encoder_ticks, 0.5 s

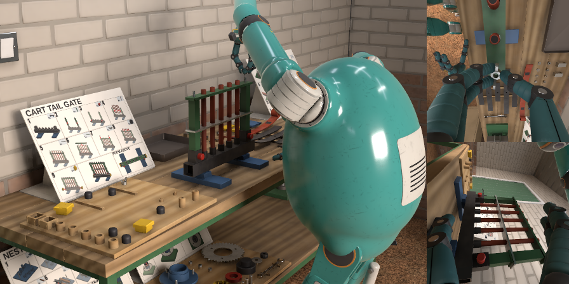R joints 70 81 -124 117 45 70 -10, 287 -174 962, 23 95 21, -23 -16 96, 126, tips 0 -75 146, 12 74 147, -12 74 147. L joints 135 0 -90 26 -52 102 52, 445 -172 1180, 0 0 -100, 100 -6 0, 6, tips 0 11 145, 12 -11 147, -12 -12 147. Torso joints 481. Base. Camera -721 1568 1523, 58 -77 -28, -80 -60 -1
2840,2968,636,3376,2560,2847,1929,126,0,-75,146,12,74,147,-12,74,147,3579,2045,1019,2342,1453,3205,2635,6,0,11,145,12,-11,147,-12,-12,147,481,0,0,2048

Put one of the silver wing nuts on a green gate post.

2840,2968,636,3376,2560,2847,1929,126,0,-75,146,12,74,147,-12,74,147,3574,2065,1019,2392,1453,3183,2657,0,0,4,142,12,-8,145,-12,-5,144,481,0,0,2048
